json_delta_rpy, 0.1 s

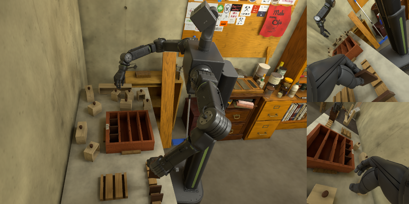R 526 -162 230, 0 0 -100, 36 93 0, 30, tips 13 18 105, 20 61 105, 5 61 105, -8 34 55, -18 33 50. L 261 451 147, 0 1 -100, -19 98 0, 3, tips 11 -28 105, 20 -42 105, 6 -45 105, -8 -33 50, -18 -33 45. Base. Camera 338 1079 1068, -3 -79 -61, -100 -2 9

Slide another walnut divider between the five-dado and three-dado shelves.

{"left": {"position": {"x": 0.0, "y": 0.0, "z": 0.7}, "grip": 0.00}}
